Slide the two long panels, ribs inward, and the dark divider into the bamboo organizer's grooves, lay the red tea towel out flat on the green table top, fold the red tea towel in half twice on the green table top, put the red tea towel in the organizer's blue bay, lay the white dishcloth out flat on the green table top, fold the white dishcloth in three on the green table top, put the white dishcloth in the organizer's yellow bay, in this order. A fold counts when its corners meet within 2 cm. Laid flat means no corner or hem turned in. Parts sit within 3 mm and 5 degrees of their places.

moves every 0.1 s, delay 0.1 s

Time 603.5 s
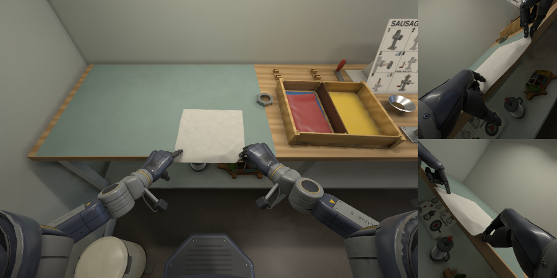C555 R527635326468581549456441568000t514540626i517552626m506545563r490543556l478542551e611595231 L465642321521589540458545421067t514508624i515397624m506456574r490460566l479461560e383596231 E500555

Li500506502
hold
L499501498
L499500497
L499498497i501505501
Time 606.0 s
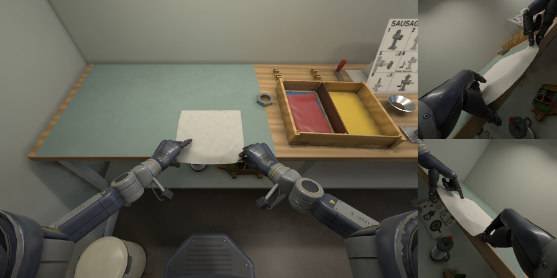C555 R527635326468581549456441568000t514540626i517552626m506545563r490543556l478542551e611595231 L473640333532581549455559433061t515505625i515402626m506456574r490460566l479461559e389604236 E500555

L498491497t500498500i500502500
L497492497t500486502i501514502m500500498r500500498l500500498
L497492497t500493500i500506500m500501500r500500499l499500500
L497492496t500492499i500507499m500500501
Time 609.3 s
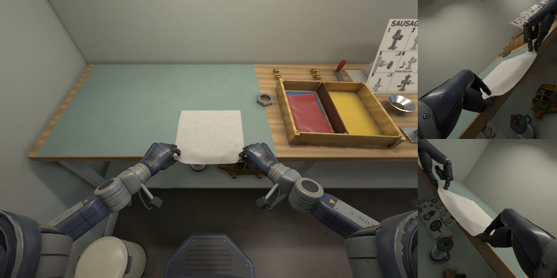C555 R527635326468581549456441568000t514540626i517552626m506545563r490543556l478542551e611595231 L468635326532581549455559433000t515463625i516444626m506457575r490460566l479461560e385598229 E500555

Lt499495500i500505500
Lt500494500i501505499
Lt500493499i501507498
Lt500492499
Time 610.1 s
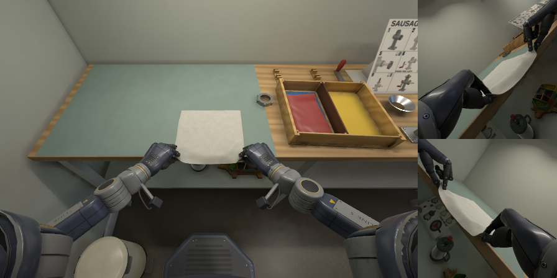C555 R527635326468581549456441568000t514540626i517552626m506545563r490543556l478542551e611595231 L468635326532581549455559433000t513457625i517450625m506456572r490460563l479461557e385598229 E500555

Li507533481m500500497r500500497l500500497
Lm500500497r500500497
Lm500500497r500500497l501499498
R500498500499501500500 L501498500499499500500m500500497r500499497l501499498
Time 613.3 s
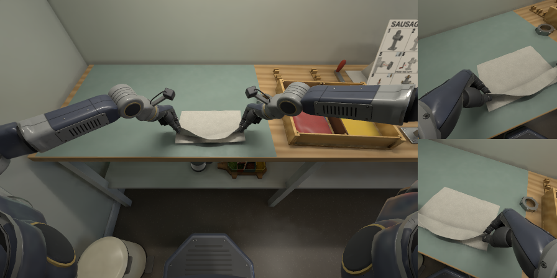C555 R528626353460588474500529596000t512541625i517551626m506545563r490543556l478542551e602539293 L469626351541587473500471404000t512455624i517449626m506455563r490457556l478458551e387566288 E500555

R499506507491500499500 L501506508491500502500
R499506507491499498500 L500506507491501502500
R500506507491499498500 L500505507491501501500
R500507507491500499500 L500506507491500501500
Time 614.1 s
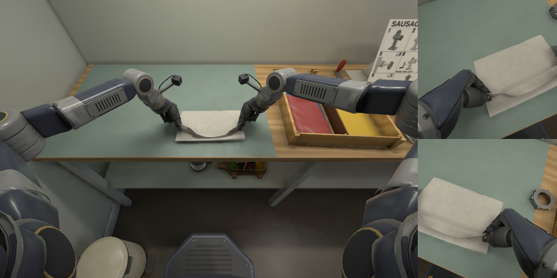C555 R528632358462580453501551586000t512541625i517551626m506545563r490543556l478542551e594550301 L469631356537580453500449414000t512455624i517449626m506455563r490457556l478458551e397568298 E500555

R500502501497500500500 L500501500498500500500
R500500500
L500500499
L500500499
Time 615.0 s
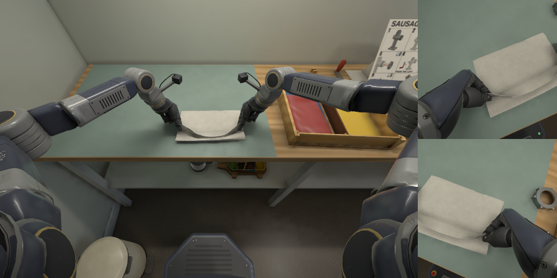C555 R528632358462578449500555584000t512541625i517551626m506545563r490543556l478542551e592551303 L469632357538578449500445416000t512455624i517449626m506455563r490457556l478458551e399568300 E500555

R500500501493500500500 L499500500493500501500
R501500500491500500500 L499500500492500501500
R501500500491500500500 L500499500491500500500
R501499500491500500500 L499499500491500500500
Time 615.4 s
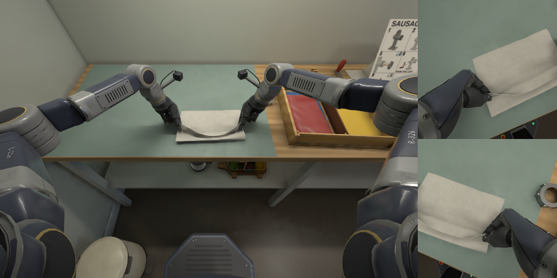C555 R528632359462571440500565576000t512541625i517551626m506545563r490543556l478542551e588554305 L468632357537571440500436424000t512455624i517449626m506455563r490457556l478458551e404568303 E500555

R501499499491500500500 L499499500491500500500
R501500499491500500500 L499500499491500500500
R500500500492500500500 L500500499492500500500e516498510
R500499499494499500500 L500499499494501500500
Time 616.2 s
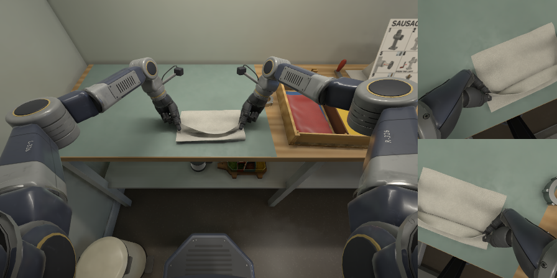C555 R529632358462560429500576564000t512541625i517551626m506545563r490543556l478542551e581558309 L468631356537560429500423436000t512454624i517449626m506455563r490457556l478458551e411568307 E500555

hold
Lt507469484i507533481
R500499498t506527488i505474487m500500502r500499502l500499501 L500499498t506477489i505525487m500500502r500501502l500500501
R500498497t504506496i501495496m500499507r500498506l501498505 L499498497t504498497i501505496m500501504r500502506l501501503
R501498497t504500499i500501500m500500508l500499506 L499498497501500500500t503505500i500498500m500503509l501502507
R501498500503500500500t504490499i499511500m500500506r500499507l501498507 L499498500503500500500t503514500i498489500m500502508l500501504
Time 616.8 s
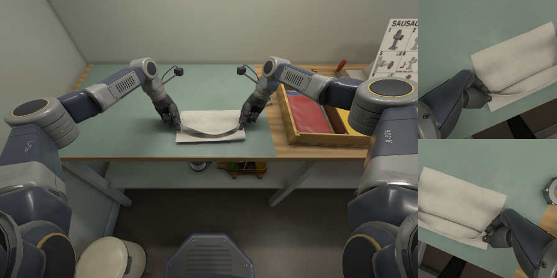C555 R529631358462560429500576564000t512540624i517553625m506544569r490541561l478540555e582557309 L468631356537560429500424435000t511458624i517448625m506457567r490459561l479460555e410568307 E500555

R501497503505500500500t504495500i499506500m500500505r500499505 L499498504505500500500t505509501i499493501m500500506r500500502
R501498506506500500500t502491500i499509499 L499498507506500500500t503511500i499490500m500500502r500500502l500500502
R501499507506500500500t500497500i499503500l500500501e500497500 L499499507506500500500t500504500i499496500m500499502r500500502l500500502
R501499506506500500500t499497500i499503500r500500501 L499499507506500500500r500500502
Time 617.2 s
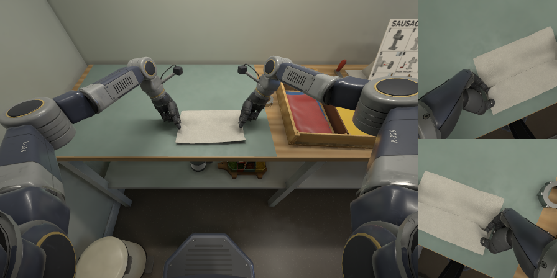C555 R529631361462565434500571571006t516531624i515562625m506544574r490540566l479539559e583555308 L467630359537566434500429429008t516470624i515437625m506457573r490459563l479460558e409567306 E500555

R501499506507500500500 L498498506507500500500t499500500i500499500r500500502l500500501
R502498506507500500500i500501500 L498497505508500500500r500500502e496495499
R502496504508500499500t500498500i500502500 L499496504508500501500t500501500i500499500l501501501
R502493502509500499500 L498493503509500501500
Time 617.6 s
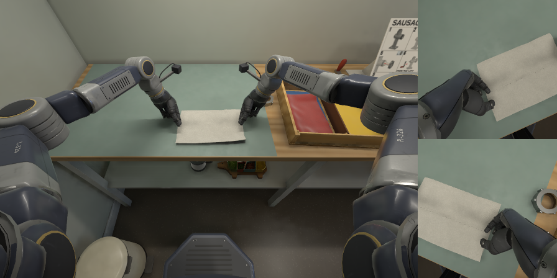C555 R530631364463572442500563578008t515530624i515563625m506544574r490540566l479539560e586553307 L467630362536573442500438422009t515470624i516436625m506456574r490459566l479460559e406566305 E500555

R503491501510499499500t500498500i500502500 L497491501510501501500t500502500i500498500
R503489501511499498500 L497490501511501502500
R503489501511499498500t500498500i499502500 L498490502511501502500t500502500i500498500
R503490501511499498500 L497490502511501501500t500501500
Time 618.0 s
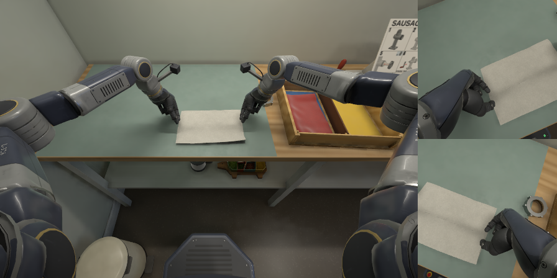C555 R532626366466583455500548588012t515528624i515565625m506544574r490540566l479539560e591548303 L465626365533583456500453412012t515472624i516435625m506456575r490459566l479461559e400563302 E500555

R503490501511499499500t500498500i500502500e507487494 L497490502510501501500t500501500i499498500
R502490501510499499500 L497490501510501502500t500501500
R502490502510500498500 L497490501510501502500e492493494
R502493501508500499500 L498493500507500501500
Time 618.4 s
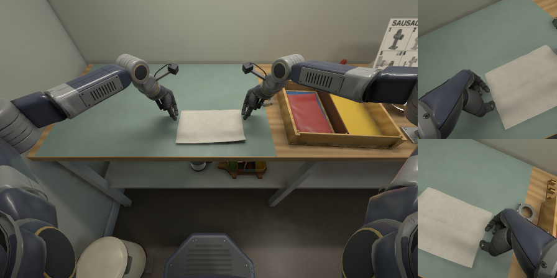C555 R533623367468589467501535594014t515527624i515567625m506544574r490540566l479539560e594542300 L464623366531589467500465406013t515473624i515433625m506456575r490459566l479461559e396561298 E500555

R502496500504499500500 L499496500504500500500
R501498499 L499498500
R500499499501500500500 L500499499501500500500
hold
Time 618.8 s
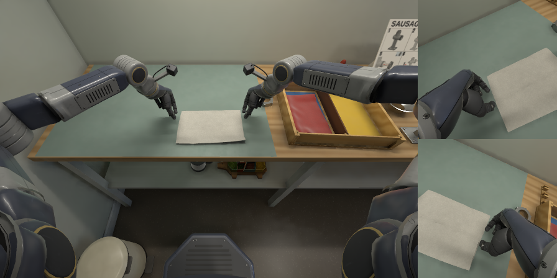C555 R533623368468590470500531595014t515526624i515567625m506544574r490540566l479539560e595541299 L463622366531590471500469405013t515473624i515433625m506456575r490459566l479461559e395561297 E500555

R500499499
R500499499500500499500t501499500i500502500 Lt500502500i500499500
R498499499501502498500 L498498497502501501500
R495499499502504497500t500496500i499504500 L496498494505503502500t500504500i500496500
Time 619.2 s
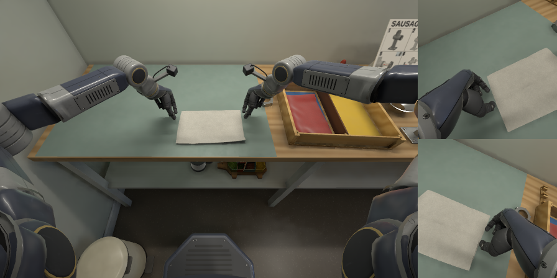C555 R533623368469591472502530595015t515526624i515568625m506544574r490540566l479539560e595540299 L463622366530591472499470404015t515474624i515433625m506456575r490459566l479461559e394560297 E500555

R491499499502507494500 L493496489508505504500e489494490
R488499499503510492500t500496500i500504500 L490495484511506506500t500503500i500496500
R486499499505512491500t500496500i500504500e474484511 L488495481513506506500t500504500i500496500
R486499499505512490500t500496500e474493511 L488495481514507506500e482492480
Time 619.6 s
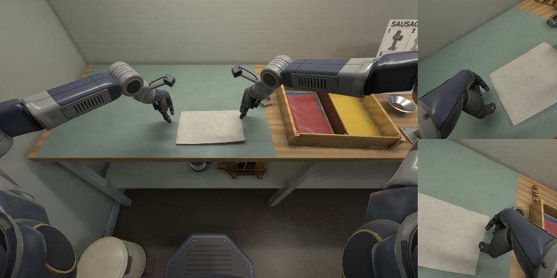C555 R528623368476595480518525595022t515522624i515573625m506544574r490540566l479539560e586532303 L459620361521597485493486401021t515478624i515428625m506456575r490459566l479461559e387558290 E500555

R486499500504512490500t500495500i500504500e475499512 L489494481514508507500t501505500i500495500
R486498500505513490500e474502513 L489494481514508507500i500497500
R486499500505513490500t500495500i500505500 L489495481514507506500t500506500i500494500
R485500499505512490500 L490496481513507506500t500503500i500497500
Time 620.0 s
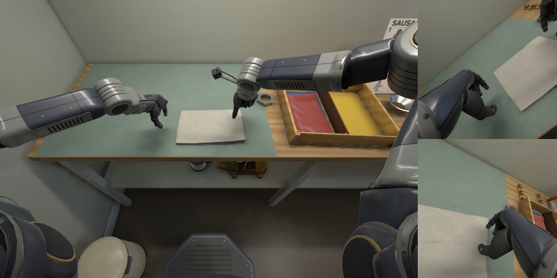C555 R523622369488599490539514591029t515516624i515577625m506544574r490540566l479539560e575531308 L453617354510599505482506402029t515483624i515423626m506456575r490459566l479461559e380554280 E500555

R485500499504513491500t500494500i500506500e469507512 L492497481512507505500t500506500i500494500
R485501500503515493500t500497500i500503500e473515512 L494499480512507503500t500503500i500497500
R486503500502516496500t500494500i500505500 L499502481510506500500t500506500i500495500
R487505500501516498500t500497500i500503500 L503504482508506498500t500503500
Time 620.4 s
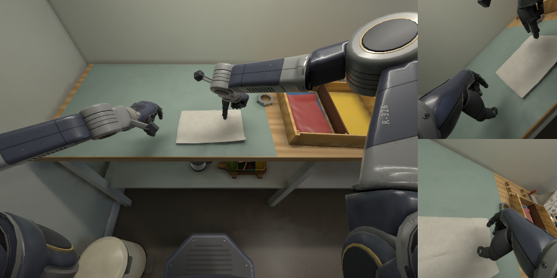C555 R516623370497600496559504581037t515511624i515582625m506544574r490540566l479539560e562535313 L451618346507597521472523407037t515489624i515418626m506456575r490459566l479461559e375561267 E500555

R487505500501517499500t500494500i500506500 L504505482507506497500t500505500i500495500
R486504499501517499500t500497500i500503500 L504504482507505497500
R485504499501517499500t500494500i500505500 L504503481508505497500t500505500i500496500
R485504499501517499500t500496500 L504503481508506497500t500504500i500496500
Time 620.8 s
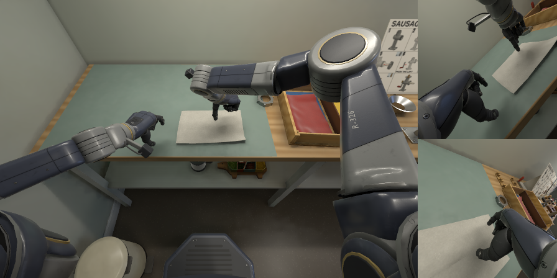C555 R510625370498600498578502562045t515506624i515588625m506544574r490540566l479539560e550542315 L452620339514594532465535413044t515494624i515412626m506456575r490459566l479461559e373571254 E500555

R485505499501517499500t500494500i500506500e468515500 L504504481507506497500t500505500i500496500
R486505499501517499500i500504500 L504505481507506497500t500504500i500496500
R487506499501517499500t500495500i500505500 L505505481507506497500t500504500i500496500
R488506499501516500500t500496500i500504500 L505505482507505497500t500504500i500496500
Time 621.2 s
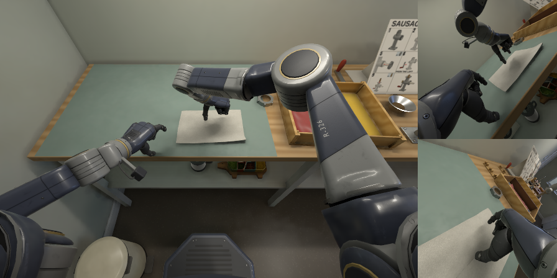C555 R503627370500600500592500540054t515500624i515594625m506544574r490540566l479539560e537548315 L454621331521589541459546421052t515499624i515407626m506456575r490459566l479461559e374578239 E500555

R491508499500513500500 L504506484507505497500i500497500
R495509499500509500500t500498500i500502500 L503507485506505497500t500504500i500497500
R497511500500506500500 L503508486505504497500
R498511500500505500500i500501500 L503508487505504497500i500498500
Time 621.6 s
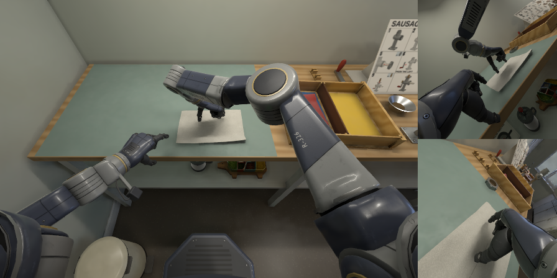C555 R500633371500600500597500524060t515496624i515598625m506544574r490540566l479539560e528556313 L456625325529583548456556430060t515504624i515403626m506456575r490459566l479461559e378584226 E500555

R499508499501504500500 L502506490503503498500t500501500
R499504499501503500500 L502504493502502498500
hold
hold
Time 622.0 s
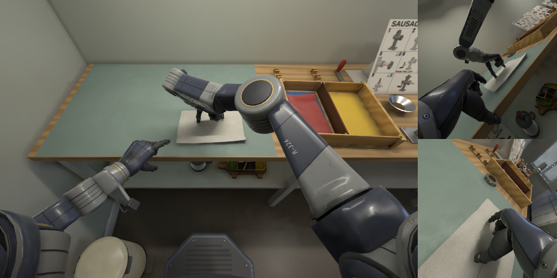C555 R499634371500600500598500520060t515496624i515598625m506544574r490540566l479539560e524559312 L456626322532580550456559433061t515505624i515402626m506456575r490459566l479461559e380585221 E500555

hold
hold
hold
R502499498
hold
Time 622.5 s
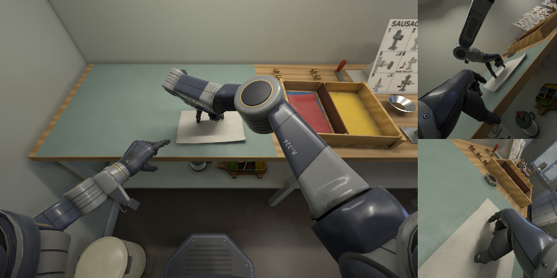C555 R499634371500600500598500520060t515496624i515598625m506544574r490540566l479539560e525559312 L456626322532581550456559432061t515505624i515402626m506456575r490459566l479461559e380585221 E500555

hold
hold
R501500499
hold
R501501498
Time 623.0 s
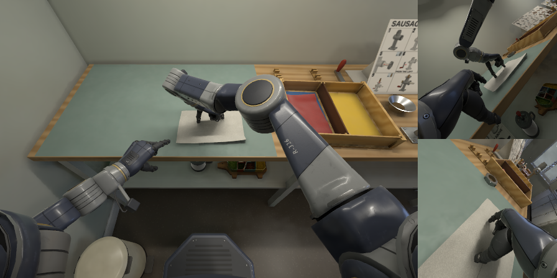C555 R499635371500600500598500520060t515496624i515598625m506544574r490540566l479539560e525559312 L456626323532581550456559432061t515505624i515402626m506456575r490459566l479461559e380585221 E500555

R502502498
R502503499
R501503499
Rt501500500
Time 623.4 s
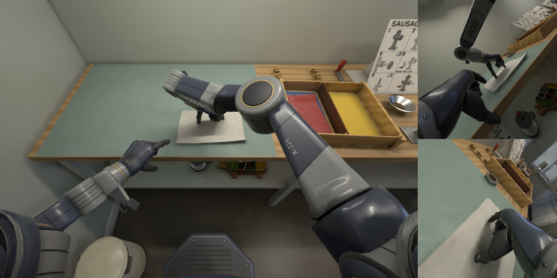C555 R499636371500600500598500520060t514496624i515598625m506544574r490540566l479539560e525560312 L456626323532581550456559432061t515505624i515402626m506456575r490459566l479461559e380585221 E500555

R501502498
Rt501499500
hold
Rt501499500
Ri501500500
hold
R501502499500498500500
R501502499500496500500t502500500
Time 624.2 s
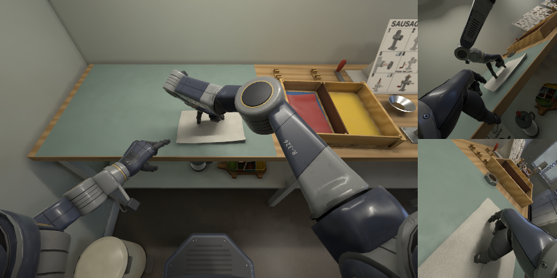C555 R499636371500600500598500521061t515495624i515598625m506544574r490540566l479539560e525560312 L456626323532581550456559432061t515505624i515402626m506456575r490459566l479461559e380585221 E500555

R501502498500493500500
R501502498500490500500e508492504
R500502498499488500500t499500500
R501502498499486500500i500499500
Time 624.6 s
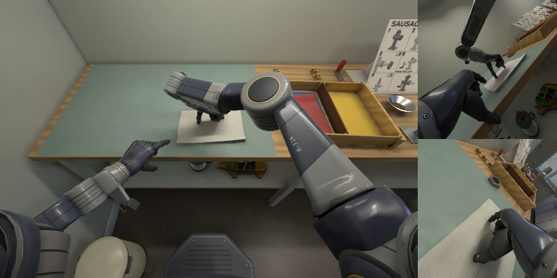C555 R499636371500600501595500532061t518495624i515599625m506544574r490540566l479539560e529556314 L456626323532581550456559432061t515505624i515402626m506456575r490459566l479461559e380585221 E500555

R501502498500485500500t497500500
R501503499500485500500
R501503499500485500500i501499501
R502502498500485500500t497501501i501499501e512490502
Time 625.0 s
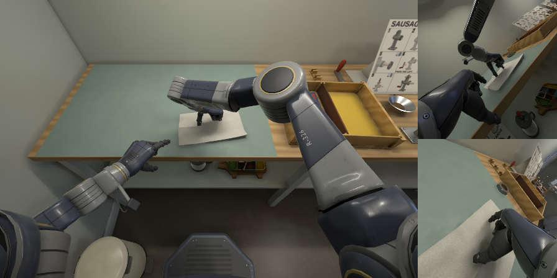C555 R499636371500600500586500552062t516494624i515599625m506544574r490540566l479539560e535553315 L456626323532581550456559432061t515505624i515402626m506456575r490459566l479461559e380585221 E500555

R502502498500485500500
R501503498499485500500t497502500
R501503498499485500500t499504501i500497501
R501503498500484500500t500509502i501491502m500499498r500500498l500501498e518502502
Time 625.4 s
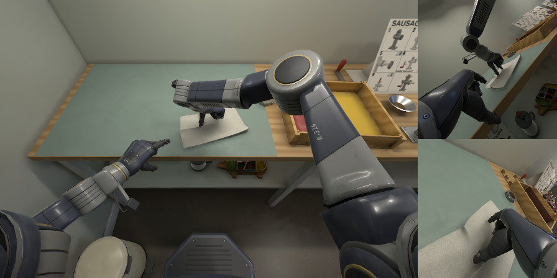C555 R499635371500600500572500569062t515494625i515598626m506544574r490540566l479539560e541548316 L456626323532581550456559432061t515505624i515402626m506456575r490459566l479461559e380585221 E500555

R501503498500484500500t500515502i501485502m500500497r500500497l501500497
R502503498500485500500t500517502i501483502m500500497l501500497
R502504498500485500500t500517501i501485501m500500497r500500497l501501497
R501504498499485500500t500510500i501492500m500500497r500500497l501500498
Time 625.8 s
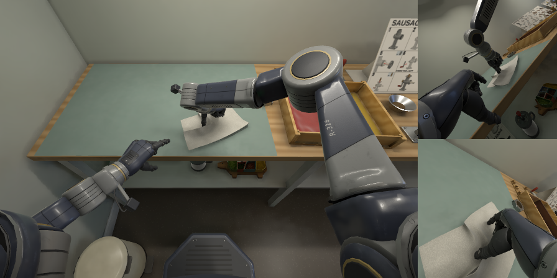C555 R499634371500600501555500584044t516505627i515585628m506544571r490540563l479539557e548547317 L456625323532581550456559433061t515505624i515402626m506456575r490459566l479461559e380585222 E500555

R501505498499485500500t499505500i500498500m500500497l500500498
R502505498500485500500t499499499i500503499m500500497r500500497l500500498
R502505497500485500500t498495499i500507499m500500497l500500498
R502504498500485499500t498493499i500508499m500500497r500501497l500501498e510496499
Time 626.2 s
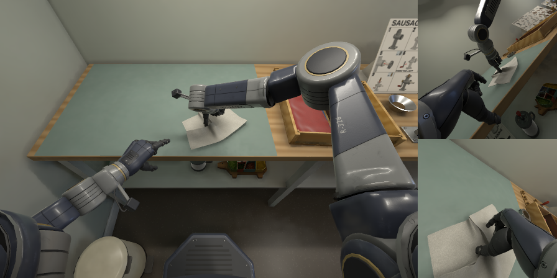C555 R499634371499600500535500594037t518510626i515581627m506544567r490540560l479540554e554545316 L456626323532581550456559432061t515505624i515402626m506456575r490459566l479461559e380585222 E500555

R502504498500485499500m500501498r500501499
R502504498500485500500t498495499i500504499m500500501r500502500l500501500
R502504497500485500500t498496499i500503499m500500502r500501502l500500502
R502504497500485500500t498497499i500503499m500499504r500500503l500499503
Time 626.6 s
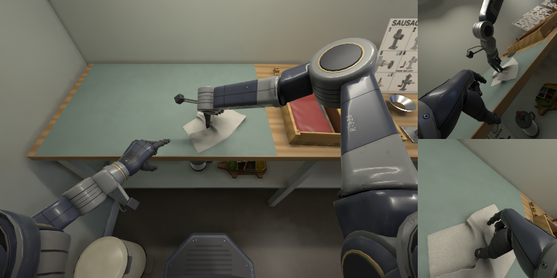C555 R499635371500600500511500599048t517504625i515589626m506544566r490542559l479541553e559544316 L456626323532581550456559432061t515505624i515402626m506456575r490459566l479461559e380585221 E500555

R502503498500485500500r500499503l500499503e509497499
R502503497500485500500m500500503r500499503
R502503497501485500500i501500500m500500503l500500502
R501503497500485500500r500500502
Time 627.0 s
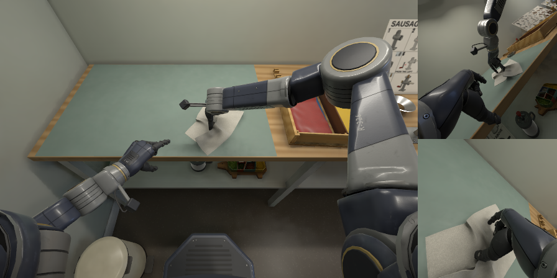C555 R499636371500600500492500600051t517502625i514591625m506544570r490540562l478540556e563543315 L456627323532581550456559432061t515505624i515402626m506456575r490459566l479461559e380585221 E500555

R502503497500485500500m500500502l501500502
R502503497501485500500
R502503496500485500500m500500501r500500501e516509497
R503503496500485500500
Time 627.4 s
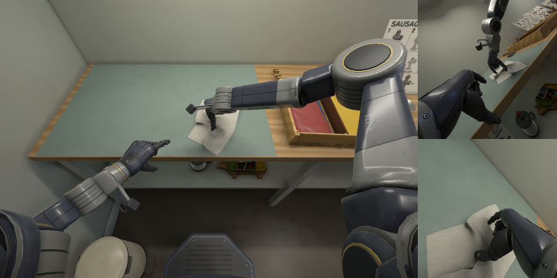C555 R499636370500600500467500595051t517501625i515591625m506543572r490540564l479540558e569545314 L456626323532581550456559432061t515505624i515402626m506456575r490459566l479461559e380585221 E500555

R503503496501485500500m500500501
R502503495500485500500
R502503495500485500500
R502503495500485500500
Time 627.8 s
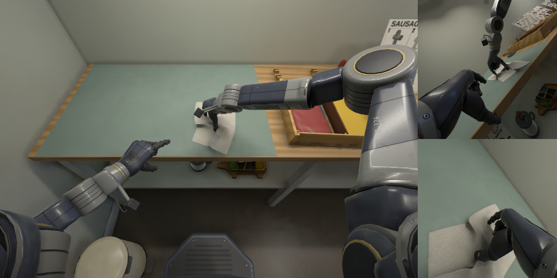C555 R499636369500600500447500585050t517502625i515591625m506543573r490540565l479540558e573545313 L456626323532581550456559432061t515505624i515402626m506456575r490459566l479461559e380585221 E500555

R502503494500485500500
R502502494501485500500
R502503493501485500500
R502503493500485500500
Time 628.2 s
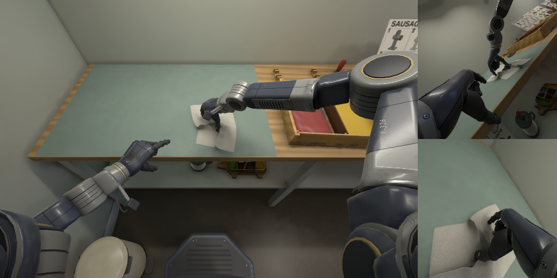C555 R499636367500600500430500571050t516502625i515591625m506543573r490540565l479540558e577549311 L456626323532581550456559432061t515505624i515402626m506456575r490459566l479461559e380585221 E500555

R503503493500485500500e511519496
R502503493500485501500
R502503493500485501500
R502503493500485500500
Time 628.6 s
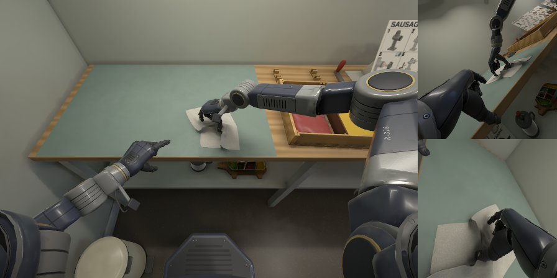C555 R499636365500600500417500556050t516502625i515591625m506543573r490540565l479540558e581558310 L456627323532581550456559432061t515505624i515402626m506456575r490459566l479461559e380586221 E500555

R502503493500485500500
R501503492500485500500e502516498
R502503491500484500500
R502503491500484500500
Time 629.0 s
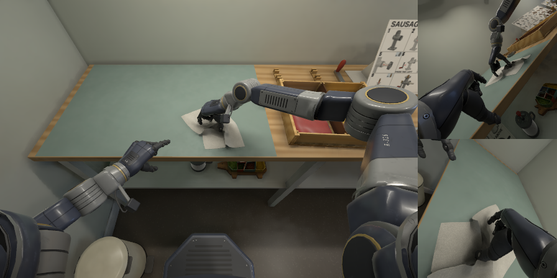C555 R499635362501600500407501537050t516503625i515591625m506543573r490540565l479540558e582562309 L456626323532581550456559432061t515505624i515402626m506456575r490459566l479461559e379585222 E500555

R502503491500485501500
R501504490500485501500e497509499
R502504490500485500500
R502503489500485500500t501499500
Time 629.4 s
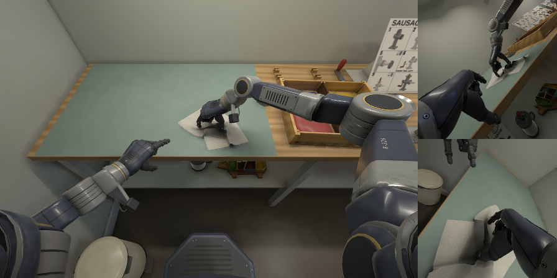C555 R499636359500600500401500515049t514503625i515591625m506543573r490540565l479540558e581567308 L456626323532581550456559433061t515505624i515402626m506456575r490459566l479461559e380585221 E500555

R502503488499485500500
R502503489499485500500
R501503490500487501500
R501503490500489500500
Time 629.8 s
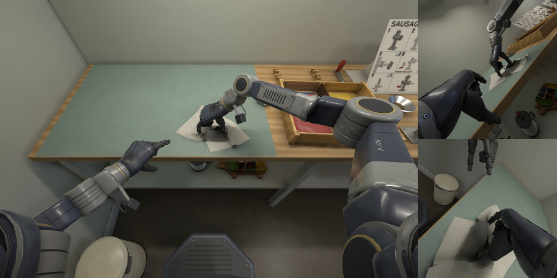C555 R499636355500600500400500493050t514502624i515591625m506543573r490540565l479540558e580569308 L456627323532581550456559432061t515505624i515402626m506456575r490459566l479461559e380585221 E500555

R501503492499492500500
R501503494499495500500
R501503496500497500500
hold
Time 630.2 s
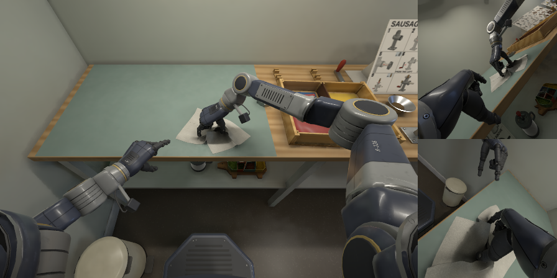C555 R499636353500600500401500483051t513501624i515591625m506543573r490540565l479540558e579570309 L456627323532581550456559432061t515505624i515402626m506456575r490459566l479461559e380585221 E500555

hold
hold
R501501497r500500501l500500501
R501498497t501500500i500502500m500500501
R501494499t501498500i500503500
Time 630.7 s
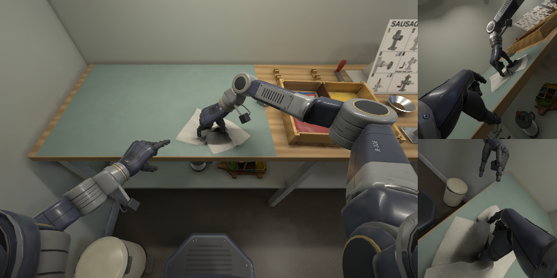C555 R499636353500600500402500483051t514501624i515591625m506543573r490540565l479540559e579570309 L456627323532581550456559432061t515505624i515402626m506456575r490459566l479461559e380585221 E500555

R501489500t500501500i500501500r500500501e500492502 Lt500499500
R502487499500501500500t500501500i500499500 L501498499499500501500t500494501i500505501m500500499r500500499l500500499
R503486498500504500500t500504500i500496500 L502497501t500497500i500503500m499500500r500501500l499500500
R505486497500509500500t500504500i500495500 L503494506496499502500t500496500i500503500m499500500l500500501
